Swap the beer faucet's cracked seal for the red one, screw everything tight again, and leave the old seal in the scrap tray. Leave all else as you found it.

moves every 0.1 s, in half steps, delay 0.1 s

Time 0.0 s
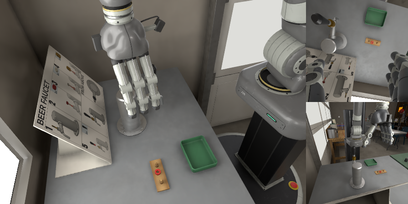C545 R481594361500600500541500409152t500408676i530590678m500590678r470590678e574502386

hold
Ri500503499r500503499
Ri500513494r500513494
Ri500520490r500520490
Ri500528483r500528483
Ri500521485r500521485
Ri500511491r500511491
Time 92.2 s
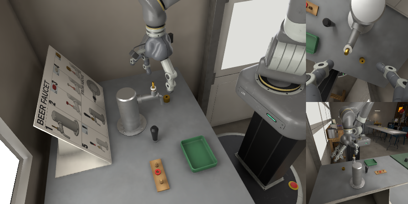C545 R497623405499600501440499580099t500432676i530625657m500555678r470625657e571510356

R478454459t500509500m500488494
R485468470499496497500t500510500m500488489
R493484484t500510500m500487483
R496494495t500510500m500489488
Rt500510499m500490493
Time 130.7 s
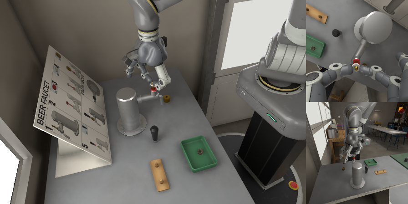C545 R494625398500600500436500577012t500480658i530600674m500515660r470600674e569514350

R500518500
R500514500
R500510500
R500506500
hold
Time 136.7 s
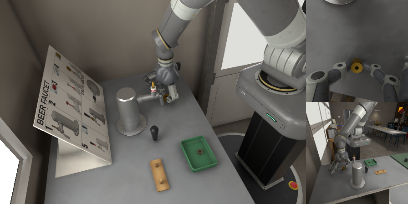C545 R506665424500600500452500588022t500476675i530611668m500521677r470614666e538526363

R500476500r500492505
R500470500t500531485i500499500m500453472r500492505
R500470500i500498501r500494504
R500478500i500495503r500494504
R500486500i500494503r500496502
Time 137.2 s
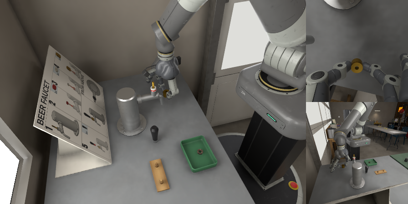C545 R506659425499600500452500588022t500476674i530607670m500521677r470604672e543522362

Rr500499500
Ri500496502r500500499
Ri500495502r500498501
Ri500495502r500496502
R498490496500498500500i500496502r500495502
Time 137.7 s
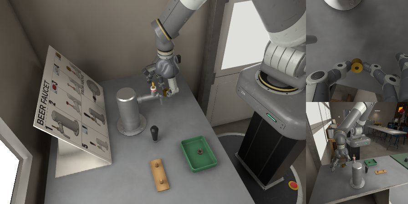C545 R506658424500600500452500588022t500476674i530598675m500521677r470599674e544522362

R496474491500494500500i500497501r500497501
R491454483500490500500r500497501e537482485
R488434474500486500500e552474482
R485418467501482498500e567468486
R484408465499480497500e572466492
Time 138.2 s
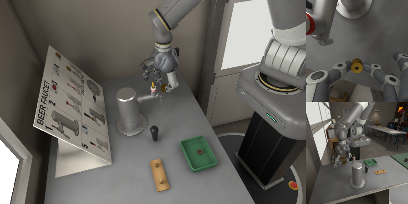C545 R504643419499600500443499582022t500476674i530594676m500521677r470595676e556515359

R483404462498478499500e573468499
R481402461498478499500
R481406461499478497500
R479414457499478497500
R478434454499480497500
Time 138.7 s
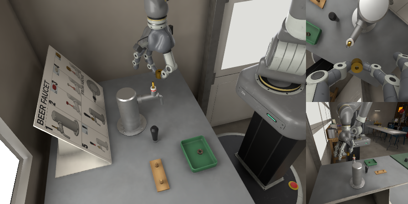C545 R499620410499600500429500570022t500476674i530594676m500521677r470595676e572509359

R478458452501482498500
R478486454500486500500
R484510465498490499500
R489520479498494499500
R493518491
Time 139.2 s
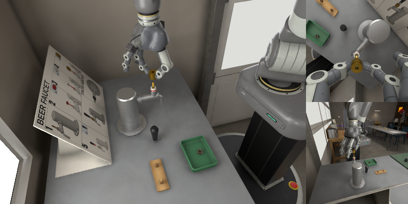C545 R494615398500600500420500560022t500476674i530594676m500521677r470595676e576508358

R499512497
hold
hold
hold
R500504500
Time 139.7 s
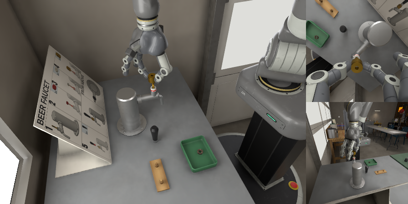C545 R494616398500600500420500560022t500476674i530594676m500521677r470595676e575508358

R500510500
R502516501
R503520499
R501522498
R500520500
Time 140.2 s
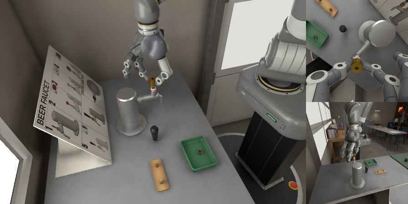C545 R494620398500600500420500560022t500476674i530594676m500521677r470595676e574509357

R500518500
R500516500
R499516502
R500516500
R500514500e492506490
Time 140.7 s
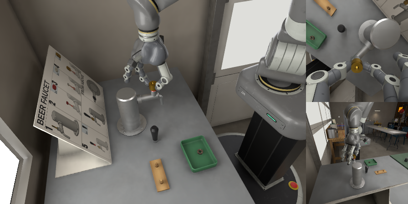C545 R494625398500600500420500560022t500476674i530594676m500521677r470595676e571510356

R500512500
R500508500
R500506500
hold
hold
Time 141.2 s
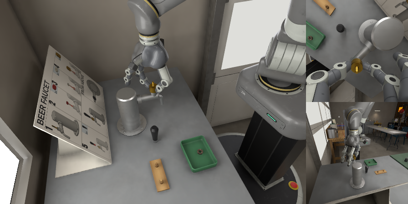C545 R494628398500600500420500560022t500476674i530594676m500521677r470595676e569511355

R498502499500506500500
R498502499500518500500
R500502500500534500500
R500502500500550500500
R500502500500576500500
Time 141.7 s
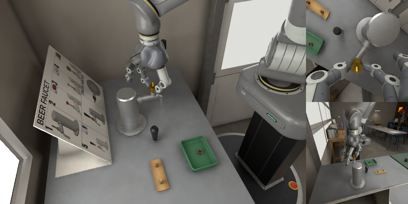C545 R494628398500600500436499577022t500476674i530594676m500521677r470595676e568514350

R500502500498596499500e473554428
R500502500498604499500
R500502500500606500500
R500502500500604500500
R500502500500604500500
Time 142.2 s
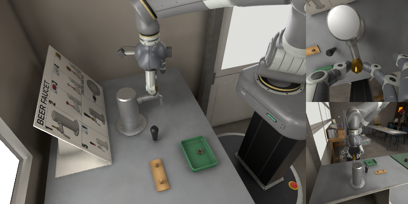C545 R494628398500600501517500599022t500476674i530594676m500521677r470595676e563527334

R500502500498606499500
R500502500497606501500
R500502500499604502500
R500502500500604500500
R500502500498606499500
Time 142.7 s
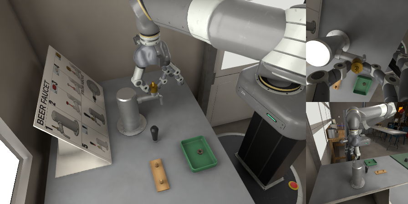C545 R494628398500600501592500539022t500476674i530594676m500521677r470595676e555547321

R500502500498606499500e465586477
R500502500500606500500
R500502500500604500500
R500502500499604502500
R500502500499604502500
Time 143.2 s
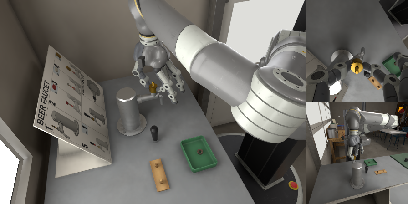C545 R494628398500600500583500444022t500476674i530594676m500521677r470595676e546570315

R500502500500604500500
R500502500498598499500
R500502500500560500500
R500502500500520500500
hold
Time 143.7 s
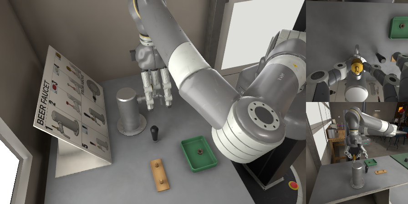C545 R494628398500600500520500402022t500476674i530594676m500521677r470595676e540587315

hold
Rt500516494m500474489
R500502500500498500500t500499500m500499500
R500502500500496500500t500498500m500501500
R500502500500490500500t500498500m500502500
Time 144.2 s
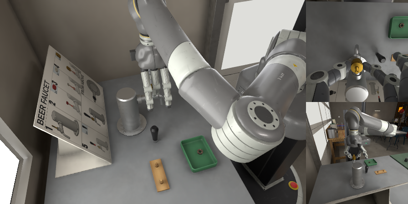C545 R494628398500600500521500402025t500474675i530594676m500523677r470595676e540586315

R500502500500472500500t500497500m500503500
R500500500500450500500
R500498500500424500500t500498500
R500498500500404500500i500509496m500502500r500508496
R500498500502396501500t500499500i500519490m500503500r500519490
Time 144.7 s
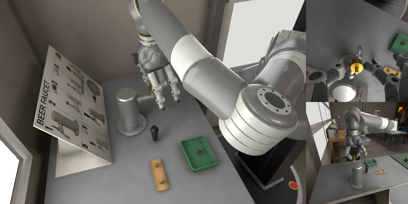C545 R494628398500600499563499422031t500471675i530595676m500526677r470595676e542579315

R500498500502396501500t500498501i500520488m500503501r500520488
R500498500500396500500i500516489r500516489
R500498500500396500500i500512490r500510492
R500498500502396501500i500509493r500509493
R500498500502396501500t500499500r500506495
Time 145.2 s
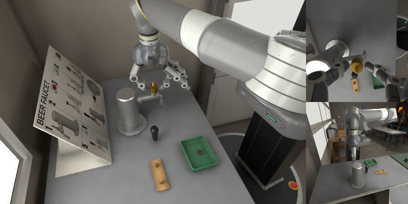C545 R494628398500600499599500512036t500469676i530620661m500529678r470619661e550557318

R500498500502396501500i500503498
R501498503500396500500r500501499e530428536
R502498501500396500500r500503497
R500498500500396500500r500503497
R500498500502396501500
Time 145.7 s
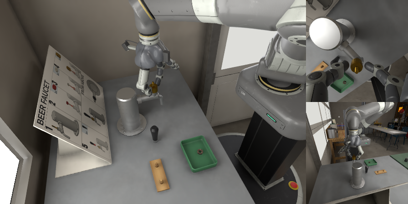C545 R494628398500600500542500591037t500468676i530625657m500529678r470623659e559536328

R500498500502398501500r500503497
R498500499500398500500
R498498499500396500500
R500498500500396500500e523448570
R501498498500404500500
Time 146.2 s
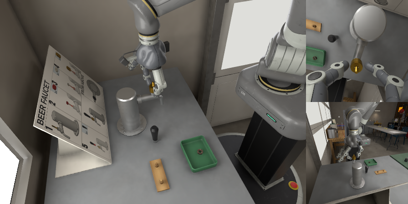C545 R494627398500600500446500584037t500468676i530624657m500529678r470622659e567517346

R500500500500442500500
R499500502500480500500
hold
hold
Rt500504500m500495500r500503497
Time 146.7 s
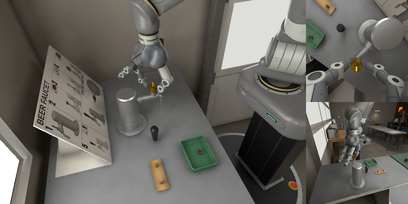C545 R494627398500600500419500559037t500468676i530624657m500529678r470622659e569511356

Rt500510500
R501500498500502500500m500495500
Rt500501500m500495500r500503497
R500500500500504500500t500498500m500495500
R499500502500508500500t500512496i500498501m500482494r500501499
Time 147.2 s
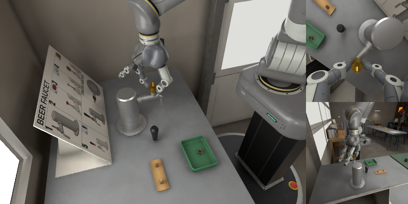C545 R494627398500600500420500560027t500474676i530624657m500524679r470621660e570511355

R500500500500522500500t500524490i500495504m500467484r500498501
R501500498500542500500t500526489i500493506m500467483r500494505
R500500500500572500500t500519493i500492506m500475489r500492506
R502498501500596500500t500519493i500492506m500473488r500494505e479550427
R500498500500604500500t500521492i500492506m500470486r500495503
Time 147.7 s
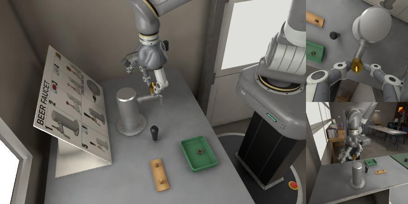C545 R494627398500600500462500593023t500476675i530614665m500522678r470612668e566518344

R500500500500604500500t500524490i500492505m500466483r500496502
R502498501500606500500t500525489i500492505m500463481
R502498501500606500500i500492505
R502500501500606500500i500492505m500464481
R502498501500606500500t500524490i500493504m500464482
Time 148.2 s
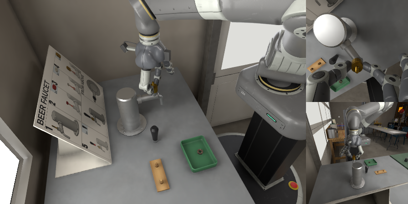C545 R494628398500600500559500581022t500476675i530603673m500522678r470602674e559538326

R502498501500604500500
R501498498500604500500e469582463
R501498498497604501500
R501498498497606501500
R501498498500606500500
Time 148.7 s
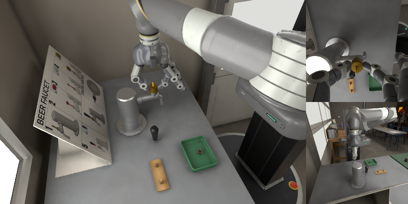C545 R494628398500600500600500492022t500476675i530599675m500521678r470602674e550560316

R501498498500604500500
R500498500500604500500
R500498500498606499500
R499498497500606500500
R498498499500598500500
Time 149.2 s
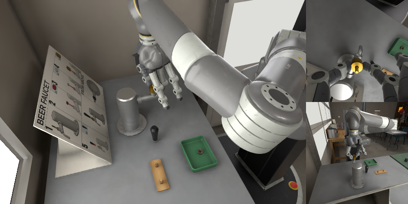C545 R494628398500600500546500411022t500476675i530599675m500521678r470602674e542582314

R498498499499560502500
hold
hold
Rt500518493i500499500m500473488r500505497
Rt500506498m500490497r500502499
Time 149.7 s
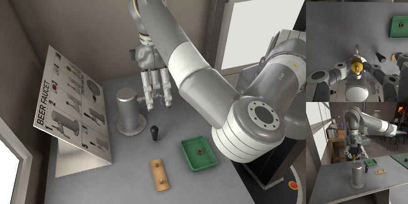C545 R494628398500600500520500402022t500476675i530598675m500521678r470602674e540587315

R500498500500496500500t500499500i500501500m500501500r500501500
R500498500500490500500t500498500i500501500m500502500r500499501
R500500500500470500500t500497500m500503500
R500500500500448500500t500496500m500503500
R500500500500422500500t500495500i500512492m500505500r500509494
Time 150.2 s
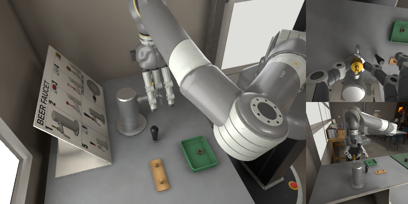C545 R494628398500600500541500409030t500472676i530599675m500525678r470601675e542582315

R502500501501404498500i500519488r500512492
R500498500500396500500t500498500i500520487r500518487
R500498500500396500500i500514490r500513491
R500500500502396501500i500507494
R500500500502396501500i500504496e531432511
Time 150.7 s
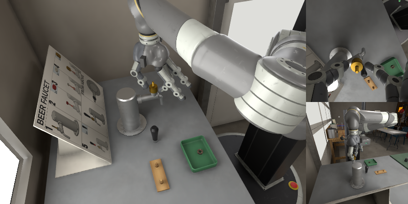C545 R494628398500600500598500483038t500468676i530621660m500529678r470617664e549561316

R502498501502396501500i500503497r500507494
R500498500500396500500r500507494
R500500500500396500500
R500500500502396501500
R500498500502396501500
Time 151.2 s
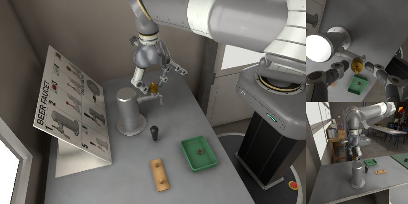C545 R494628398500600500567500574038t500468676i530624657m500529678r470624657e557540325

R500498500500396500500
R500498500500398500500
R500498500500398500500e528436559
R500500500500396500500
R500500500500396500500
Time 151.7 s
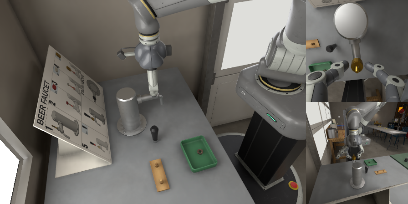C545 R494628398500600500473500596038t500468676i530624657m500529678r470624657e565520342

R500498500500398500500
R500498500502404501500
R498498499501440503500
R500500500
hold
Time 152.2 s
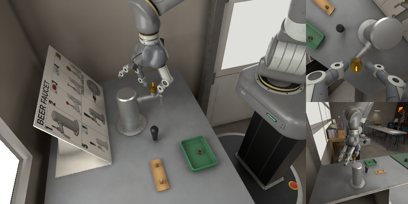C545 R494627398499600500419499559038t500468676i530624657m500529678r470624657e570510356

hold
Rt500504500m500495500
Rt500510500
Rt500507500m500495500
R500500500499502497500t500505500m500494500
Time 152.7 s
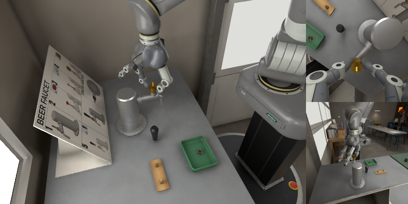C545 R494628398499600500420499560029t500473676i530624657m500525678r470624657e570511356

Rt500499500m500494500e495506490
R499500502500506500500t500507498i500499501m500490497
R500500500500524500500t500520492i500494505m500474488r500497503
R500500500500544500500t500531486i500493506m500460478r500493506
R500500500500572500500t500528487i500492506m500461479r500491508
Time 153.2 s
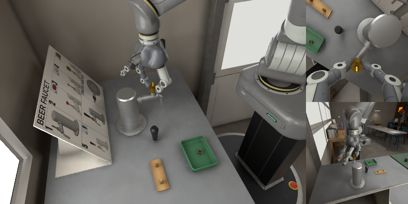C545 R494628398500600500432500573023t500475676i530620661m500522678r470622660e568513351

R502500501500594500500t500528488i500492506m500462480r500492506
R502498501500604500500i500492506r500491506e476560423
R502498501500606500500i500492505r500494504
R502500501500606500500t500527489i500492505r500498501
R502500501500606500500t500526489i500492505m500462481
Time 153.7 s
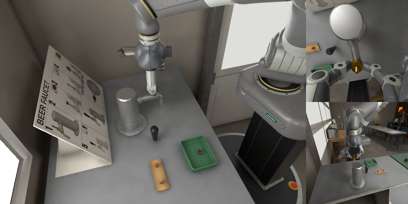C545 R494628398500600500512500599023t500476675i530609669m500522678r470605672e563526335

R502498501500604500500i500492505
R503500499498604499500i500492505m500463481
R503500499498606499500i500494503r500505497
R501498498500606500500
R501498498500604500500
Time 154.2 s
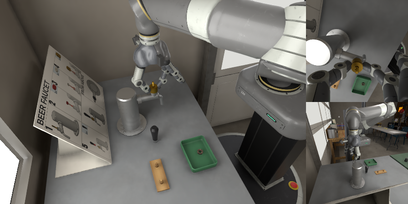C545 R494628398500600500595500532023t500476675i530597675m500522678r470605672e553551319

R501500498500604500500i500498501
R501500498500606500500
R501498498500606500500
R500500500497604501500
R500500500497604501500
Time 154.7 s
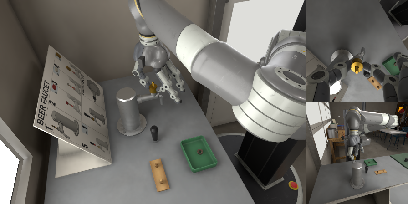C545 R494628398500600500577500437022t500476675i530596676m500522678r470608671e545573314

R499498497500606500500
R498498499500598500500
R498500499500560500500
hold
hold
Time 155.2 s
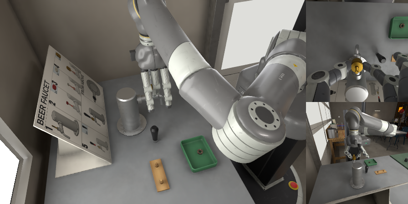C545 R494628398500600501520501402022t500476675i530595676m500522678r470608671e540587315

hold
Rt500513496m500481493
Rt500499500m500499500
R498498499500494500500t500499500m500501500
R500500500500490500500t500498500m500502500
